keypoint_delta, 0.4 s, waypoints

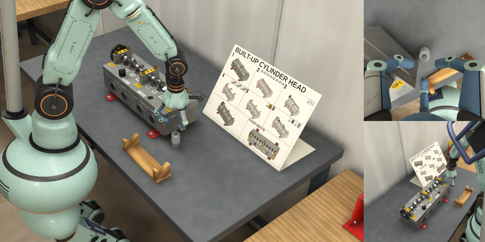R -12 1059 1316, 0 100 1, -52 1 -85, 46, tips 0 -31 132, 27 16 132, -27 15 132. Base. Camera 1988, 1 62 78, 100 -1 0

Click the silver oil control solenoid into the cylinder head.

R499567500505500503500501496t500500500i500500500m500500500
